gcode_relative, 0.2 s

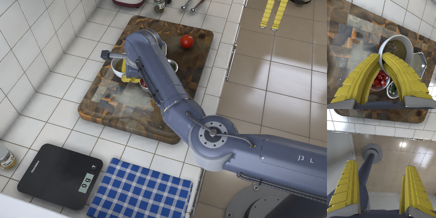R 381 -233 352, 0 0 -100, -9 -100 0, 110. L 795 -126 95, 36 -26 -89, 25 -90 37, 3. Camera 516 507 869, 13 -55 -82, -97 -24 1

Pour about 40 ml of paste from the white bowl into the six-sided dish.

T1 G91 G1 X0.0 Y0.0 Z0.0 A0.0 B0.0 C0.0 S110.2
T2 G91 G1 X0.0 Y-0.7 Z0.9 A-4.1 B-1.7 C-1.3 S0.4
